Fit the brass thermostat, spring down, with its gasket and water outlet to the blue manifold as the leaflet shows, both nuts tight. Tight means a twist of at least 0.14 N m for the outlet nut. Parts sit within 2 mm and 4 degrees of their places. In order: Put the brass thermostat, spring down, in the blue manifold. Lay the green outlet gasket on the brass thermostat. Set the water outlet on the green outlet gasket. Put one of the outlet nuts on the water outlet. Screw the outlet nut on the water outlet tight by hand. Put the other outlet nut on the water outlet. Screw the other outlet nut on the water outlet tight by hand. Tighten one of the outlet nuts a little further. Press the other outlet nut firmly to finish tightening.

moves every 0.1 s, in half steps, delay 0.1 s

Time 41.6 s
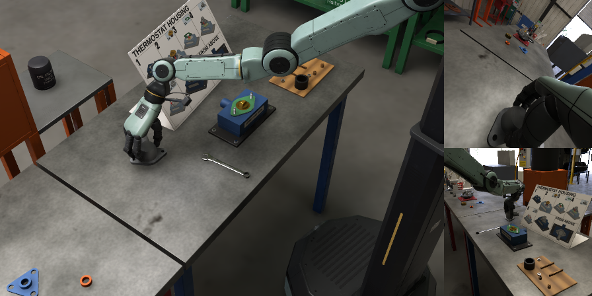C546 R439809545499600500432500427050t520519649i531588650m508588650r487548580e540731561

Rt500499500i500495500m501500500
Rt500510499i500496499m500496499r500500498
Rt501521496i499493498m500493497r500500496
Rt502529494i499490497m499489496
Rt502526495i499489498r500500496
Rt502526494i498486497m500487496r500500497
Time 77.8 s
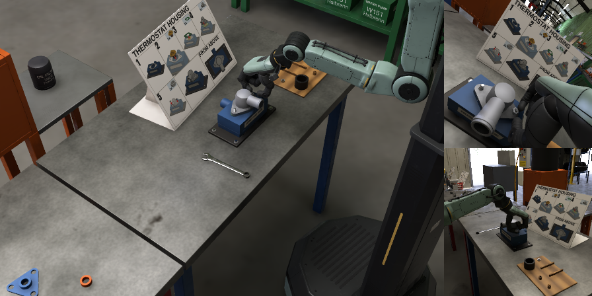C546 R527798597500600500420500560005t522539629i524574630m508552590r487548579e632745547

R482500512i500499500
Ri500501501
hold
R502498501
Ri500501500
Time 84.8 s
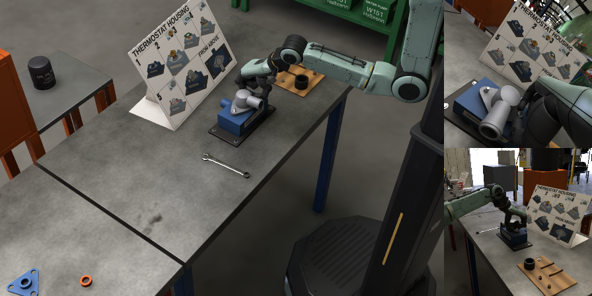C546 R524798595500600501420500560006t523539629i524577631m508552590r487548579e631745548

R520502510
R504502510i500496499
R484500513
R483500510i500500499
Ri500501500
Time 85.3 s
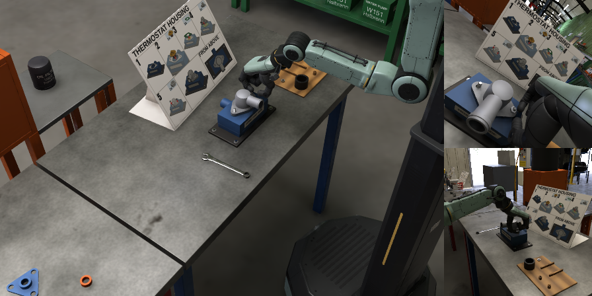C546 R525799599500600500420500560005t523538629i524573630m508552590r487548579e629745548

R499500502
Ri500501501
hold
hold
R487500505
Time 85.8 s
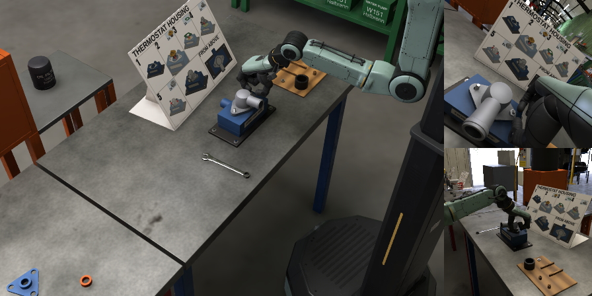C546 R525799599500600500420500560005t523539629i524574631m508552590r487548579e629745548

R479498509
R486498498
R493500484
R491500479
R483500478t505502499
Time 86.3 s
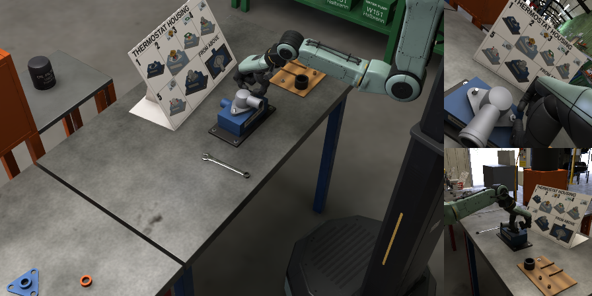C546 R522799599501600501420500560007t519537629i524574631m508552590r487548579e627746550

R479500483t505504499
R483504489t504504499
R505502487t503505498
R529502482t500501500
R531500489t499499500
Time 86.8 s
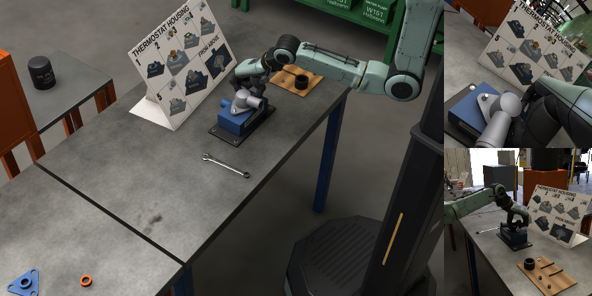C546 R520799595501600501420500560004t523540628i524574631m508552590r487548579e627746550

R517500505
R511500515
R518502520
R524500516i500497498
R521500511i500496498
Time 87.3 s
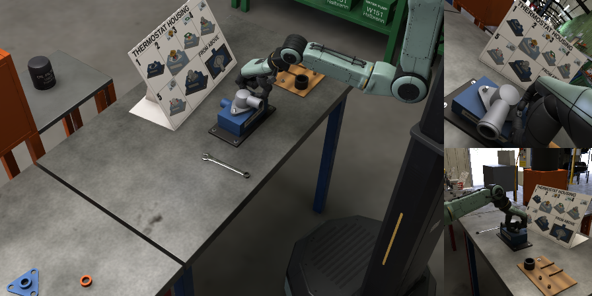C546 R525799595500600501420500560006t523539628i524576632m508552590r487548579e631745548

R492502518
R463502526i500497499
R467502512i500500501
R487502490i500501501
R491498479
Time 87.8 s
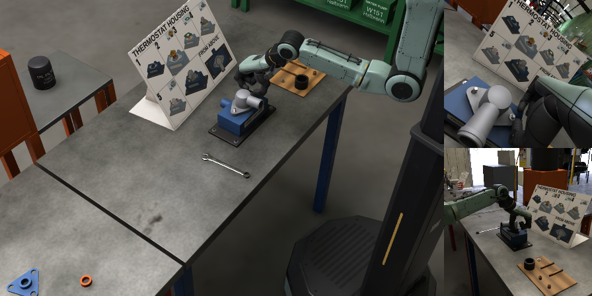C546 R522799600501600500420501560007t520536629i524573630m508552590r487548579e627746550

R486498477t504503499
R481498483
R483500489t504504499
R504502484
R527502481
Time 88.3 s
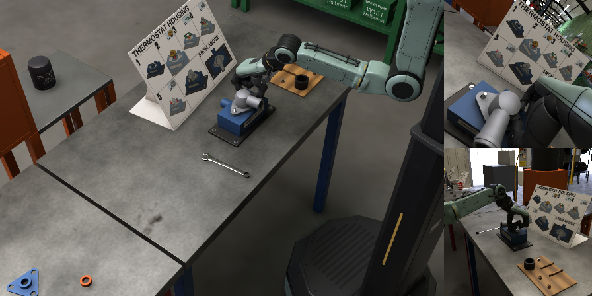C546 R520799595500600501420500560007t523537629i524574631m508552590r487548579e626746550

R530500491t499500500
R520498504t499499500
R514500514
R516502519i500497498
R522502515i500496498
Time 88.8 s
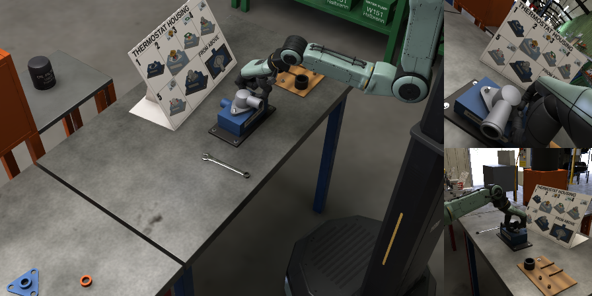C546 R524799595500600501420500560007t523539628i524577632m508552590r487548579e631745548

R521502513i500496498
R495502517
R465502522i500496499
R466500510i500499500
R484500491i500501501
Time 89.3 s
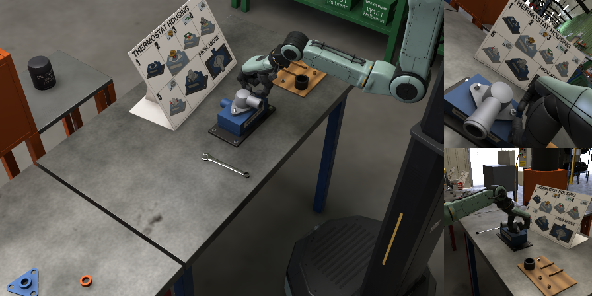C546 R524799599500600500420500560005t523539628i524573630m508552590r487548579e628746549

R490498483
R484498481
R481498483t504504498
R484502487
R506502485t503505498
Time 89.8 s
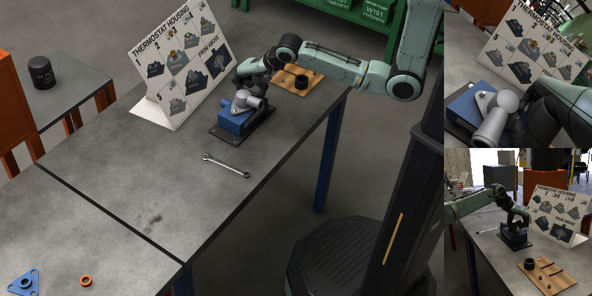C546 R520799596500600501420500560008t522536629i524574631m508552590r487548579e627746550

R532500481t500502500
R532500490t499499501
R517500505
R512502518
R516502524
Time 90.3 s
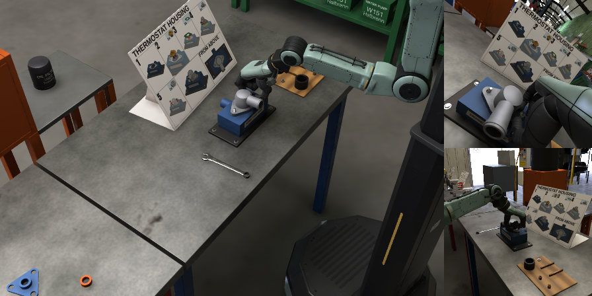C546 R524799593500600501420499560006t523539629i524577632m508552590r487548579e631745549

R525502519i500496498
R521500513i500496498
R492500518
R461498525i500499500
R463500511i500501501
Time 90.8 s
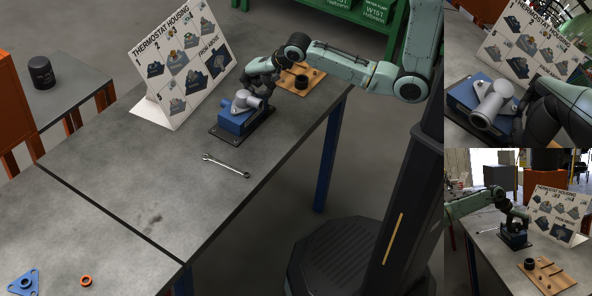C546 R525799599500600500420500560005t522539629i524573630m508552590r487548579e628746549

R484502491
R491500481
R486498477t505503499
R482498480t505503499
R485498483
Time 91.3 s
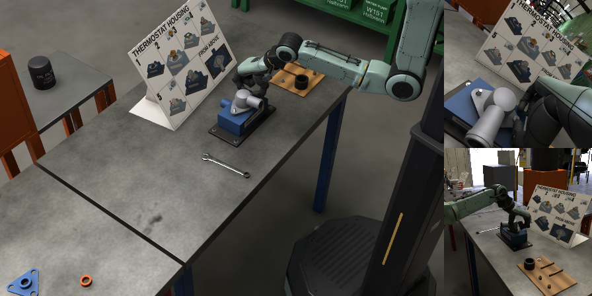C546 R521799597500600500420500560008t521536630i524574631m508552590r487548579e626746550

R509498484t503505498
R534500481t501502499
R532500491t500499500
R516498504
R511500515
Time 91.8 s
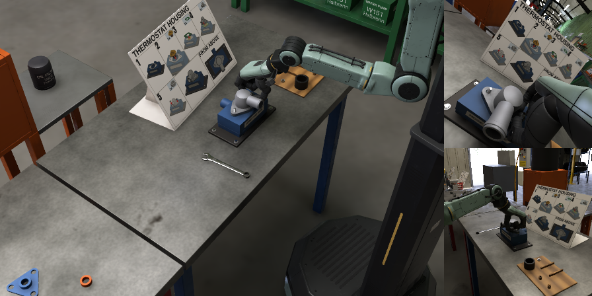C546 R523799593500600500420500560005t524540628i524575631m508552590r487548579e631745549

R515502521
R524502521t499500500i499496498
R524500514i500496498
R504500510
R484500513
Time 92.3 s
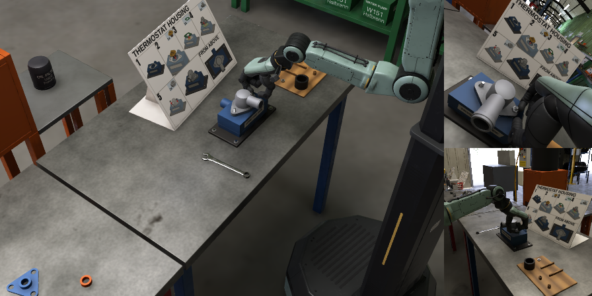C546 R527799597500600500420500560006t522539629i524574630m508552590r487548579e632745547

R483502510i500501500
Ri500501501
hold
hold
hold
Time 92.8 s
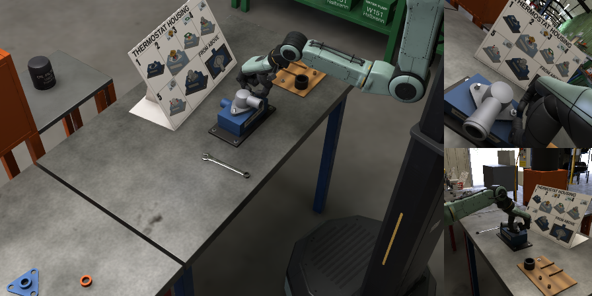C546 R525799599501600500420500560005t522539629i524574631m508552590r487548579e630745548

R498500499
R496500500
hold
R500500500
hold
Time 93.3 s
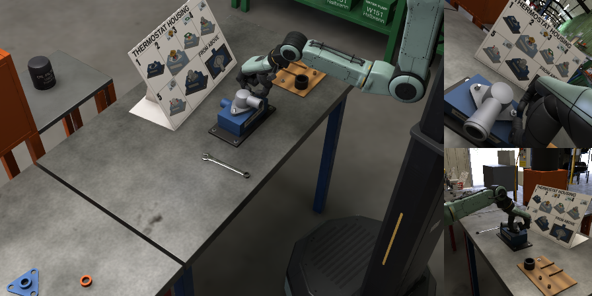C546 R525799599501600501420500560005t522539629i524574631m508552590r487548579e630745548

hold
hold
R488498508
R479498513
R485500500
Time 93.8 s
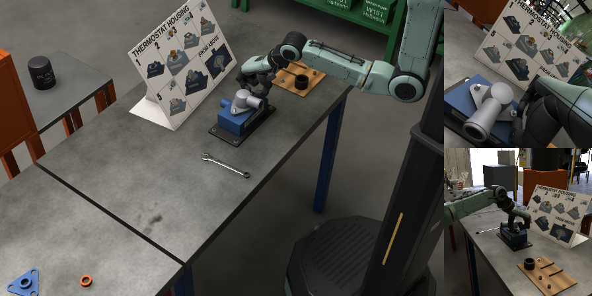C546 R524799599500600501420500560005t522539629i524574631m508552590r487548579e628746549

R492500484
R489500478t503502500
R486500477t505502500
R480500481t507503499
R484500487
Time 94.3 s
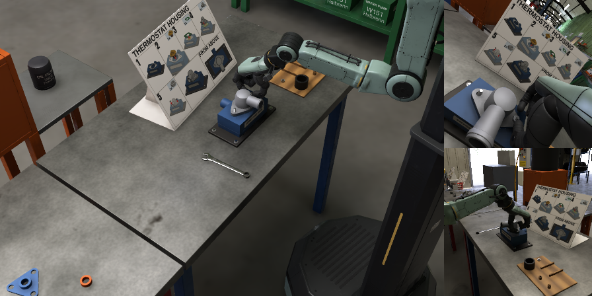C546 R521799597500600500420500560009t519536630i524574631m508552590r487548579e627746550

R506502485t504505498
R530500480t501502499
R531498489t500499500
R517498505t498499501
R511502515
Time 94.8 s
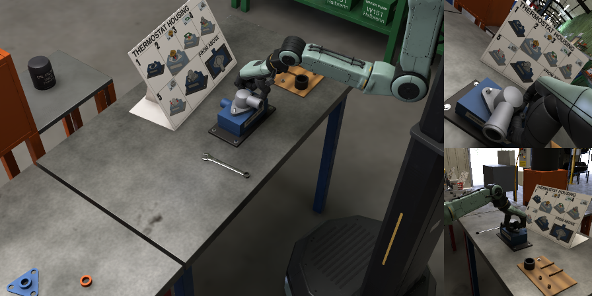C546 R523799593500600501420500560005t524540628i524575632m508552590r487548579e631745549

R514504519
R524502516i500496498
R523500512i500496498
R506502511
R486502514
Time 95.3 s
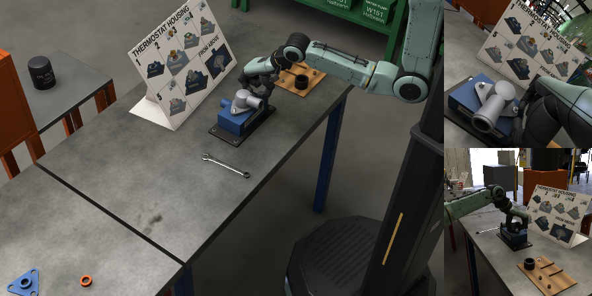C546 R527799597500600500420500560005t523539629i524574630m508552590r487548579e632745547

R481500509i500500501
R491500505i500501501
hold
hold
hold
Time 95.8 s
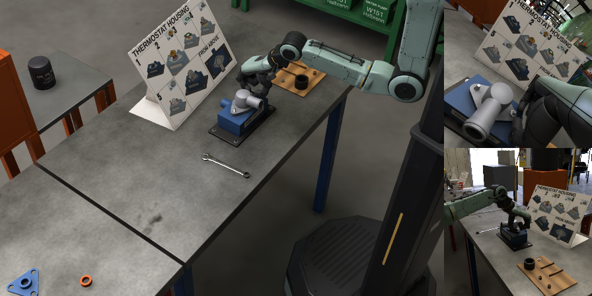C546 R525799599501600500420500560005t523539629i524574631m508552590r487548579e629745548

hold
R500498500t500496500i500503500
R502492501i499504500
R503486499
R503482499
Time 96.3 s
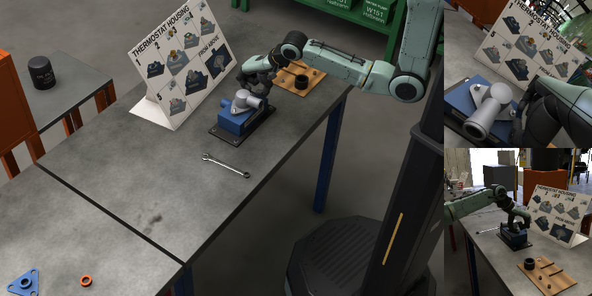C546 R525798599500600501420500560009t522537629i524576631m508552590r487548579e630745548

R502474501
R501464503
R505448509
R512434518502502496500
R523438533505508493500
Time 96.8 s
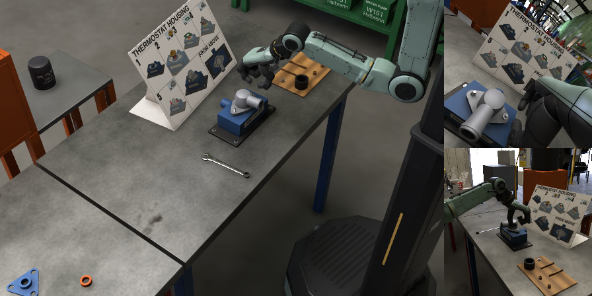C546 R526789600500600501420500560011t522535629i523578631m508552590r487548579e629745548

R534452549508512490500
R547474565512514487500
R557492577513516484500
R563500582513516484500
R563506582515516485500
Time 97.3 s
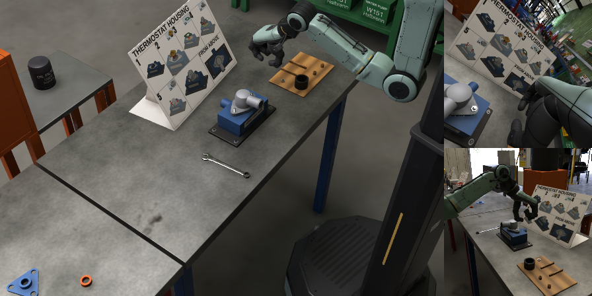C546 R539778617512599509428502570011t522535629i523578631m508552590r487548579e626746549

R558520574515516485500
R548536563515516485500
R537556548515516485500
R528574533514514486500
R516590519512514486500
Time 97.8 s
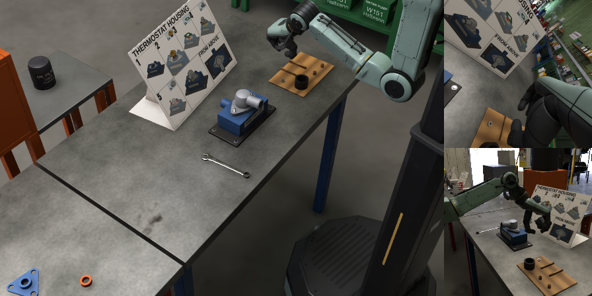C546 R553785634525595517439502579011t522535629i523578631m508552590r487548579e625746549

R507596509512514486500
R502584505510508491500
R502566501505504498500
R503544499
R500526500
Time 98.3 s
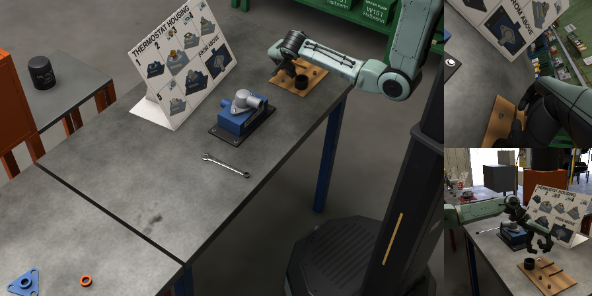C546 R556809637536590522448500585011t522535629i523578631m508552590r487548579e623746551

R499512502
R500504500
hold
hold
hold
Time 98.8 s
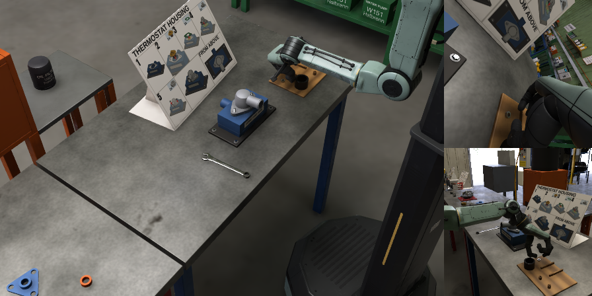C546 R556811637536591522447500585011t522535629i523578631m508552590r487548579e623746551

hold
R502500501
hold
R502498501
hold
R500500500
hold
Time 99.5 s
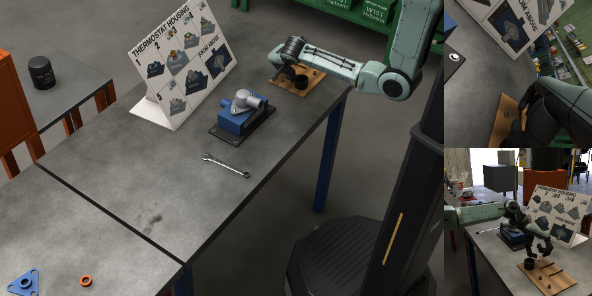C546 R556811637536591522447500585011t522535629i523578631m508552590r487548579e623746551

R494504498501494498500
R487510495501486498500
R488516493500484500500
R494518493499490502500
R498514495500494500500
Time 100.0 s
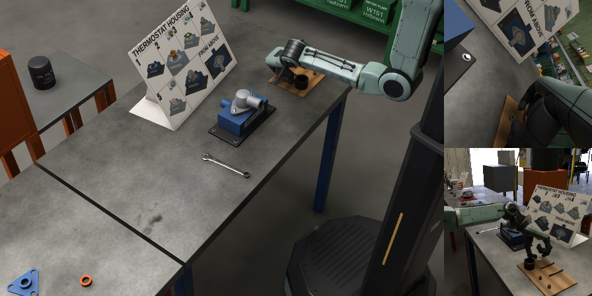C546 R554814637535590526440500580011t522535629i523578631m508552590r487548579e624746550

hold
hold
hold
R502502501
R502506501
R500510500
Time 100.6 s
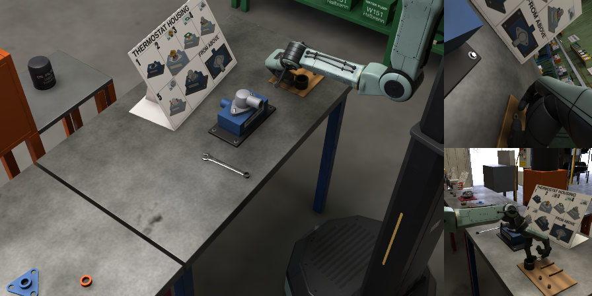C546 R554815636534590526439500579011t522535629i523578631m508552590r487548579e624746550

R500508500
R500506500
R500500500
hold
hold
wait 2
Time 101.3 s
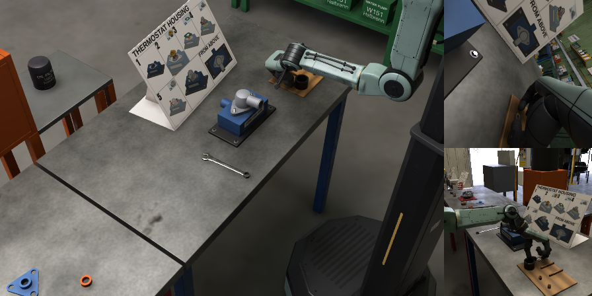C546 R554816636534590527439500579011t522535629i523578631m508552590r487548579e624746550

hold
Rt500502500i500498500
Rt500505500i501495500
hold
Ri501495500
Ri501495500
Ri500495500
Rt500502500i500495500
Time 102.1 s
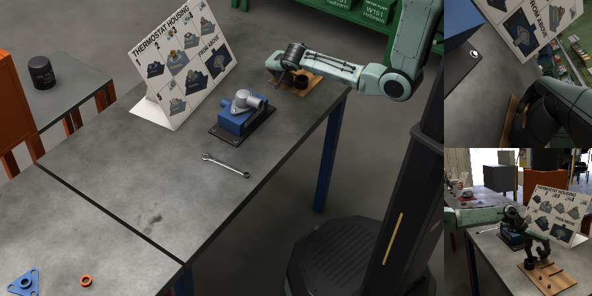C546 R554816636534590527439500579002t523540629i525571631m508552590r487548579e624746550

Rt500504499i500495500
Rt500500499i500499500
Rt500502498i500498499m500500499r500500499
Rt501504498i501497498m500499496r500500496
hold
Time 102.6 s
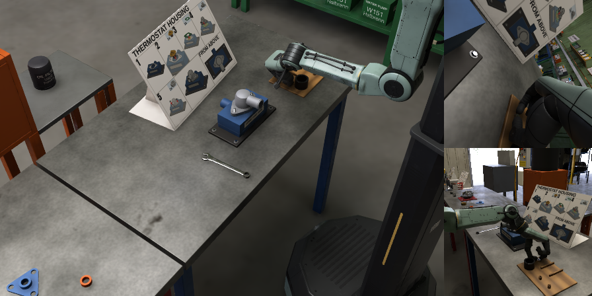C546 R554816636534590526439500579000t522540629i524568631m508552589r487548579e624746550

Rm500500496r500500496
Rt500503499i500498499m500500496r500500497
R500502500r500501497
Rm500501498
Rt501503499
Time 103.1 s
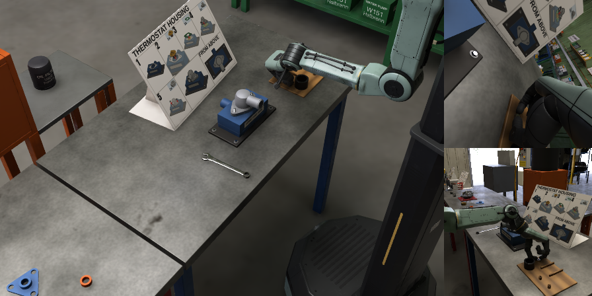C546 R554816636534590526439500579000t522541629i525568630m508552583r487549573e624746550

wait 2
R500494500t501504498i501497499m500500499
R501484498m500500498r500501499
R500478500t500503499
R500474500i500498499
R500460500m500500501r500499501
